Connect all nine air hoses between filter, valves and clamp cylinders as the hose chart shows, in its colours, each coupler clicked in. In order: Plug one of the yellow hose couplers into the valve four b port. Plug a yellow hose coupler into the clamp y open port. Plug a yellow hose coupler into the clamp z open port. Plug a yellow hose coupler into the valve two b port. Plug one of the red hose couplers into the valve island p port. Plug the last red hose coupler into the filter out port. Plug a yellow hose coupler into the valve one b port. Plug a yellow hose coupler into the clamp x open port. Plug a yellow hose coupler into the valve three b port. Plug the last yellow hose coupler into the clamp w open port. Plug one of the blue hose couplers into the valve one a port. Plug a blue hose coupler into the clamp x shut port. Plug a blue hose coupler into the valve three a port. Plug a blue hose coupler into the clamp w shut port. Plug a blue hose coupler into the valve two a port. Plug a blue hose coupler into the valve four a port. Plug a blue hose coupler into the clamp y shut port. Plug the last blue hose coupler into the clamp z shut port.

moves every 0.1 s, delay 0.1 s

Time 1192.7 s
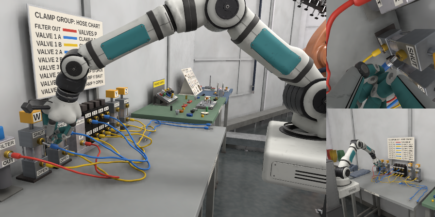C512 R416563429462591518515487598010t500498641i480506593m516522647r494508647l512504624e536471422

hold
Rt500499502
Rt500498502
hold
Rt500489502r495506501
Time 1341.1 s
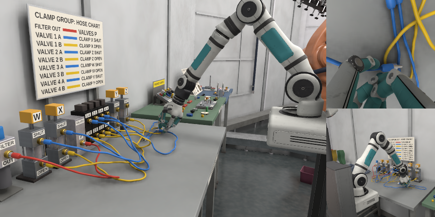C512 R501590547460591508491488599025t500485646i480506593m517523647r489515650l512504624e585457510

Rt500500499r501500498
Rt500498501r502498497
hold
hold
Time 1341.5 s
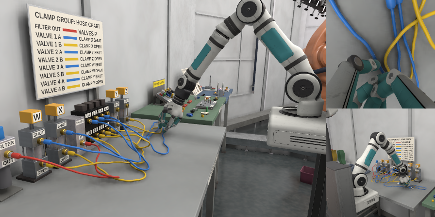C512 R501590547460591508491488599024t500484646i480506593m517523647r490514647l512504624e585457510

hold
hold
R501497500
R501494501
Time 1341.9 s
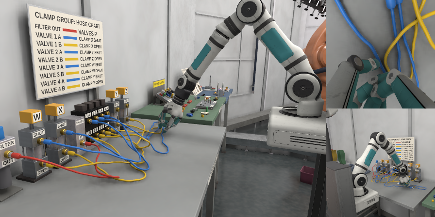C512 R501590547460591508491488599024t500484646i480506593m517523647r490513647l512504624e586457509

R501490501
R500486503
R499486508
R497489515
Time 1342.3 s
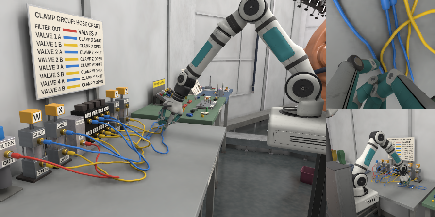C512 R501585548460591508491488599024t500484646i480506593m517523647r490513647l512504624e588455509

R494492523499499499500
R493494528
R494494531500499499500
R495494532
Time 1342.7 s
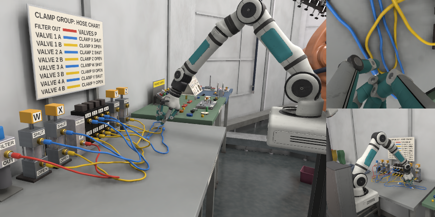C512 R497582560461592506489489599024t500484646i480506593m517523647r490513647l512504624e586458514

R496494532500499500500
R497495532500499499500
R499495532500499499500
R501495530
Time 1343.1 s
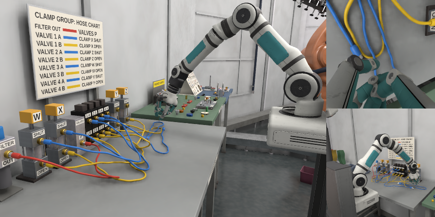C512 R496580574462592505487489599024t500484646i480506593m517523647r490513647l512504624e585462520

R501497525500499499500
R500499522
R499502518
R499503515
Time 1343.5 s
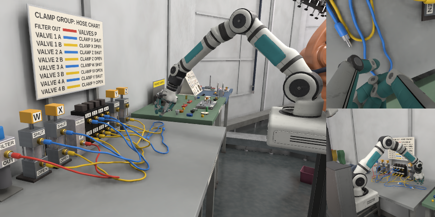C512 R496581584463593505486489598024t500484646i480506593m517523647r490513647l512504624e584466526

R499504514501500499500
R499504514
R498503514500500499500
R499503514
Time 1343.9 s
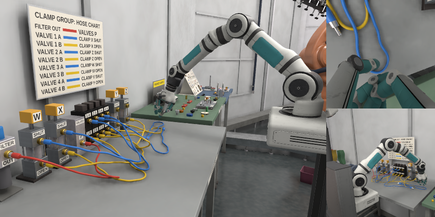C512 R495583591465593505486489598024t500484646i480506593m517523647r490513647l512504624e582470529

R499504513
R500503512500500499500
R500501509
R500501505
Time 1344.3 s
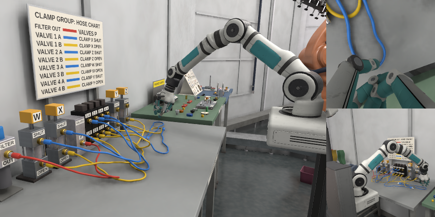C512 R494584596466594505486490598024t500484646i480506593m517523647r490513647l512504624e580474532

hold
R500499500
hold
R501499500
hold
R501499498500497499500
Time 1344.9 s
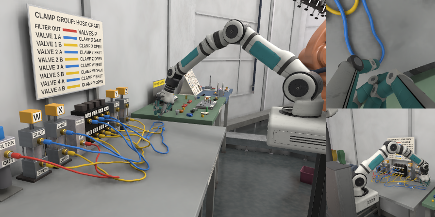C512 R494585597466594505486490598024t500484646i480506593m517523647r490513647l512504624e580475533

R501500496501493499500
R502501495502489499500
R502501493502485498500
R502501492502483498500
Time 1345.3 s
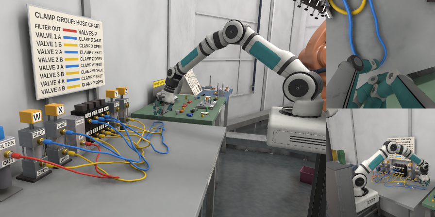C512 R494585595467594502473488596024t500484646i480506593m517523647r490513647l512504624e580475533

R502501492501483498500
R503502492501484498500
R503502492502484498500
R503501492502483499500
